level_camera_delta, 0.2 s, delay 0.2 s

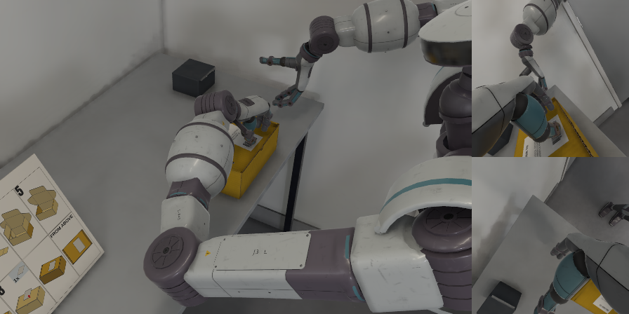R 152 861 1398, -82 45 36, 40 89 -21, 119, tips 21 -14 152, 30 128 154, 6 130 155. L 96 888 1158, 14 95 29, -59 32 -74, 33, tips 27 -32 153, 30 -86 155, 6 -86 155. Base. Camera 1810, 3 65 76, 100 -4 0

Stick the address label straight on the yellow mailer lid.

R499501501500500500500t500500501i500502500m500500500 L481502509500500500509t492510501i500500500m500500500 B500500500
